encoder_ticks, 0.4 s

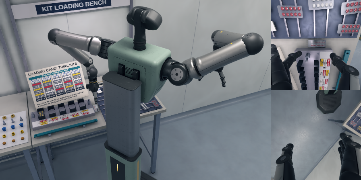R joints -27 128 32 129 -67 25 64, 411 -314 399, 0 0 -100, 0 100 0, 126, tips 0 -75 145, 23 74 147, 0 74 147, -23 74 147. L joints 64 108 -125 131 -35 -27 147, 135 446 97, -1 0 -100, -63 -77 0, 80, tips 0 50 145, 23 -103 129, 0 -48 147, -23 -103 129. Torso joints 944. Base. Camera -956 -644 1312, 67 44 -60, 56 -83 1
1735,3509,2414,3514,1291,2328,2773,126,0,-75,145,23,74,147,0,74,147,-23,74,147,2781,3273,625,3535,1653,1738,3716,80,0,50,145,23,-103,129,0,-48,147,-23,-103,129,944,0,0,2048

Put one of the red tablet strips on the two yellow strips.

1734,3510,2414,3513,1292,2328,2773,126,0,-75,145,23,74,147,0,74,147,-23,74,147,2718,3188,610,3475,1750,1739,3753,81,0,50,145,23,-103,129,0,-48,147,-23,-103,129,944,0,0,2048
